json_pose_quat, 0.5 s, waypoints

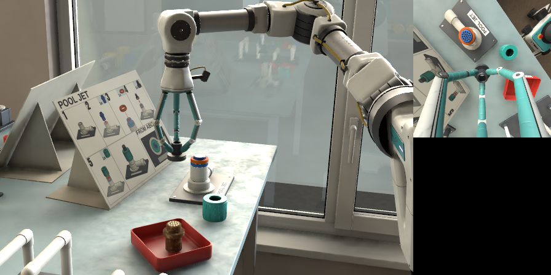R 550 -366 160, 0 0 -100, -18 98 0, 21, tips 0 -16 198, 15 8 199, -15 9 199. Base. Camera 334 989 638, 10 -94 -31, -99 -11 2
{"arm": {"position": [0.550, -0.366, 0.160], "rotation": [0.001, -0.089, 0.996, 0.000], "gripper": 0.021, "thumb": [0.000, -0.016, 0.198], "index": [0.015, 0.008, 0.199], "middle": [-0.015, 0.009, 0.199]}, "base": [0.000, 0.000, 0.000]}

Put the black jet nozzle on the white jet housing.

{"arm": {"position": [0.514, -0.446, 0.160], "rotation": [-0.003, -0.096, 0.995, 0.001], "gripper": 0.006, "thumb": [0.000, -0.004, 0.194], "index": [-0.004, -0.002, 0.191], "middle": [0.004, -0.002, 0.191]}}
